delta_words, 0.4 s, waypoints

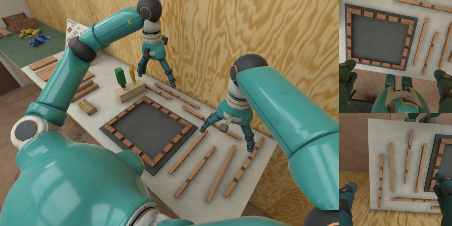R 159 447 312, 0 100 0, -83 0 55, 126, tips 0 -75 146, 12 74 147, -12 74 147. L -63 394 555, 0 100 0, 84 0 -55, 126, tips 0 75 145, 12 -74 147, -12 -74 147. Base. Camera 794, -2 73 68, 100 3 0

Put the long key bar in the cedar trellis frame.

R left 1 up 1 near 1 tipaway 0 L left 1 up 2 near 1 tipaway 0 B523512479
